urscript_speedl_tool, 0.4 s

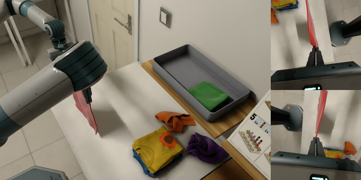R -214 824 717, -1 100 0, 84 1 54, 4. L -337 852 908, 13 97 -20, -86 1 -51, 5. Base. Camera 1115, 0 73 69, 100 0 0

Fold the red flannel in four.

speedl(in_tool([-0.001, 0.046, 0.068, -0.02, -0.01, 0.00]), a=5) # right
rq_move(244) # right
speedl(in_tool([-0.017, -0.042, 0.071, 0.00, 0.00, 0.00]), a=5) # left
rq_move(241) # left
set_base([0.000, 0.000, 0.000])
